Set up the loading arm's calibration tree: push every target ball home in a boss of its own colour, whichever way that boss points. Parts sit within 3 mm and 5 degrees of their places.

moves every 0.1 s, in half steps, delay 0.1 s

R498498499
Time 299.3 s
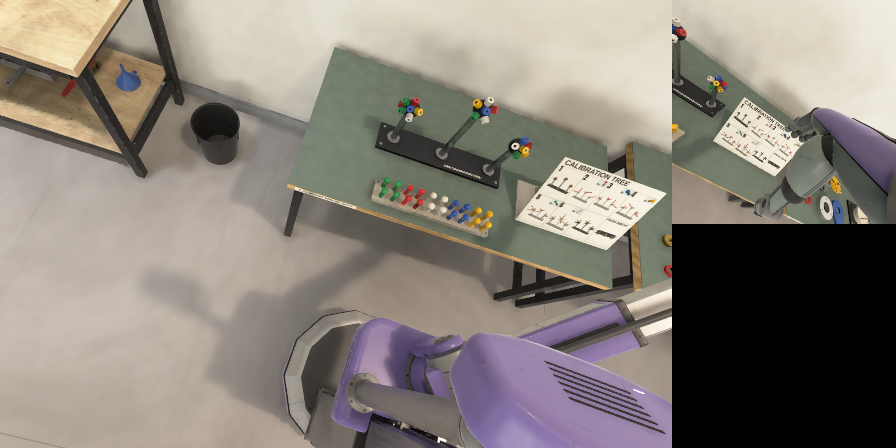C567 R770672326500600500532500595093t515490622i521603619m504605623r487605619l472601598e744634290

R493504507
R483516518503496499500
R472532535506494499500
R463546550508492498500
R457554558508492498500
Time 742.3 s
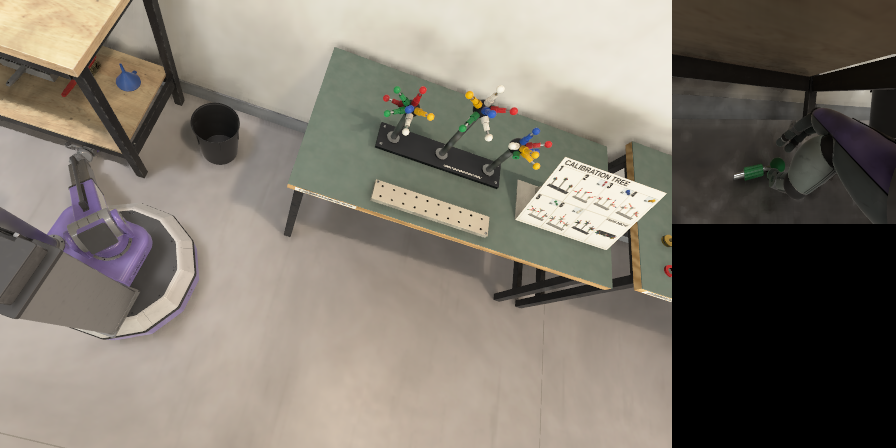C567 R278982531488565575569451553033t515524622i524571623m506572623r491531578l482532570e279950461

R504504512496500502500
R504504512496500502500
R503504509496500502500
R501504506497500501500
R501504503497500501500
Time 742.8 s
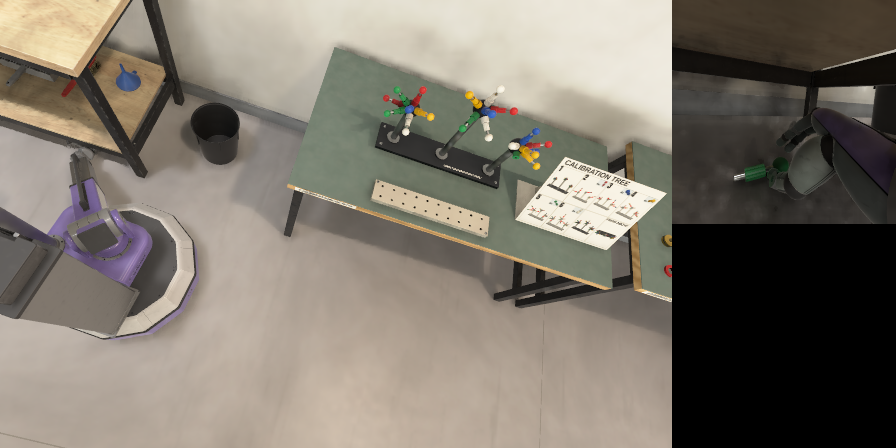C567 R279984534487567573570453554033t515524622i524571623m506572623r491531578l482532570e279950464

R501504503497500501500
R501504503497500501500
R501504503497500501500
hold
Rt499498500
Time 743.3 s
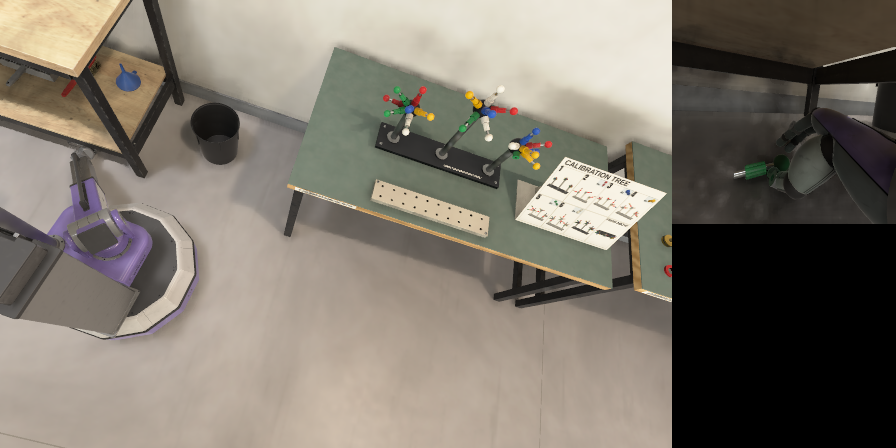C567 R279985534487569572570455556032t516525622i524571623m506572623r491531578l482532570e280950465

R500502500
hold
Rt498497501
Rt498501501i500497500m500497500
R500498500t499503500i500495500m500495500
R499496502t499504500i500495500
R501496503t499504500i500495500m500495500
Rt499504500i500495500m500495500
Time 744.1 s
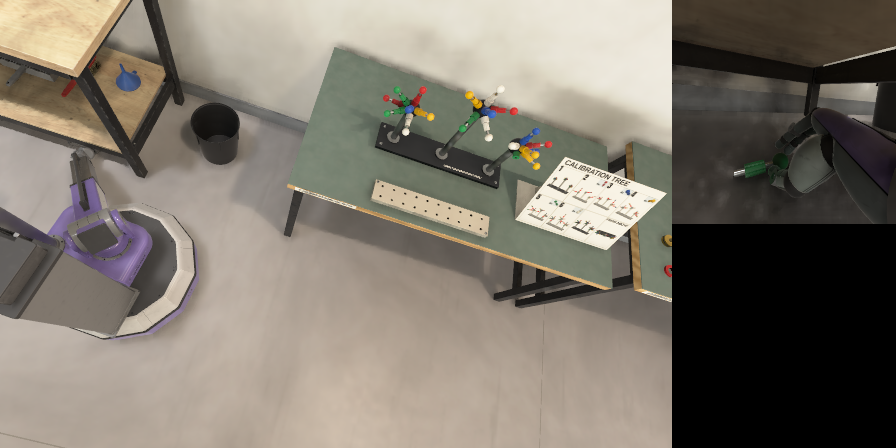C567 R279985535487569571570455556024t516528622i524567623m506567623r491531578l482532570e280950465

Rt500504500i500495499
Rt500501500i500495499m499500500
Rt500499500i500496499
Ri500499500
Rm501500500
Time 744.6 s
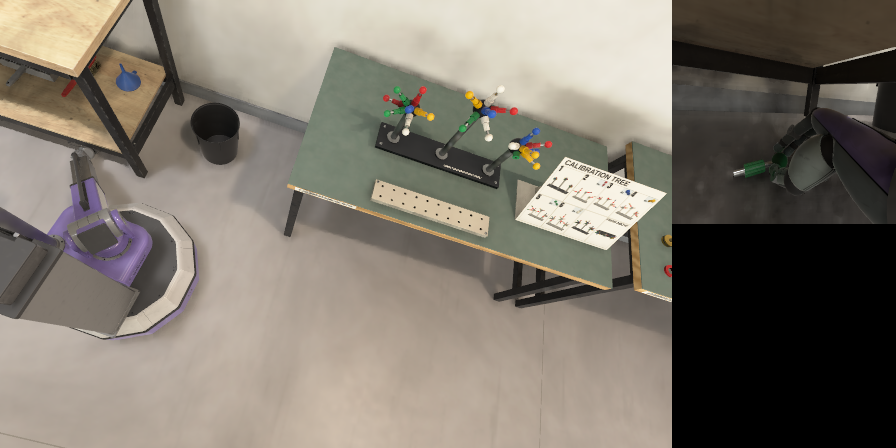C567 R279985535487569572570455556018t515529622i524560622m506565623r491531578l482532570e280950465

Rm501500500
Ri500499500
hold
hold
Ri500497499
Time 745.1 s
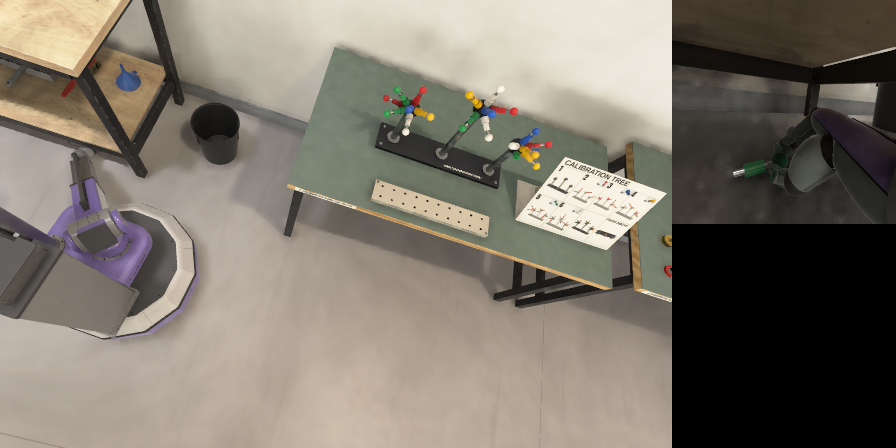C567 R279985535487569572570455556019t515529622i524560622m506565623r491531578l482532570e280950465

Ri500495499
Rt500502500i500499500m500499500
Rt500506499i499499500m500497499r500499498l501500498
Rr500499496l501499497
Ri499497499m500496499l501499496
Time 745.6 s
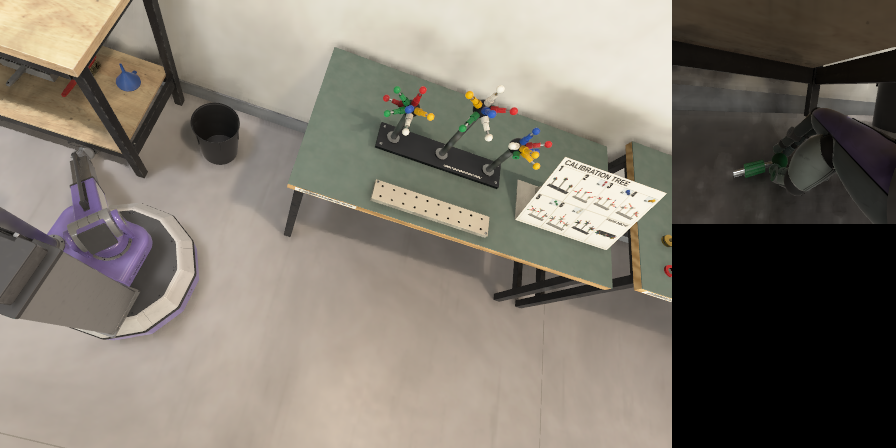C567 R279985535487569572570455556016t515530622i524558622m507565623r491531577l482532569e280950465

Rr500499496l501499497
Rt500505499r500499496l501500497
Rr500499496
R498498499l501500498
R498498496
R497496491r500500497l501500499
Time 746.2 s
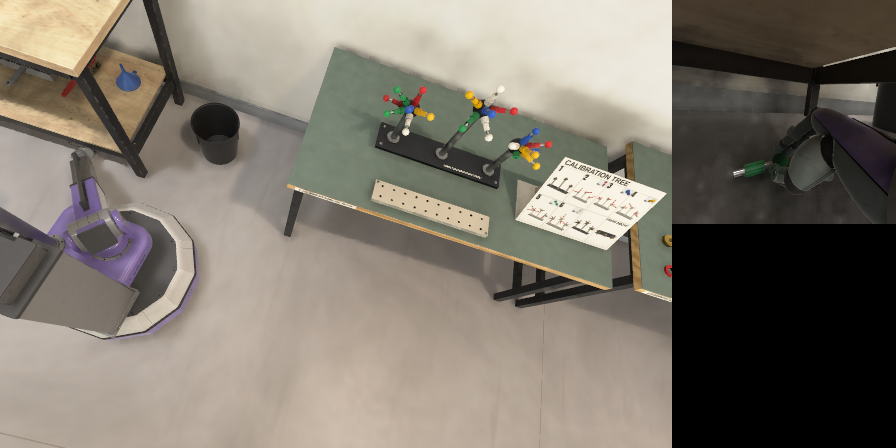C567 R279985535487569572570455556015t515531622i524558622m507564623r492529572l483531564e280950465

R495496485t501506498
R493496481
R494498480r500500498
R494498480
R493498478
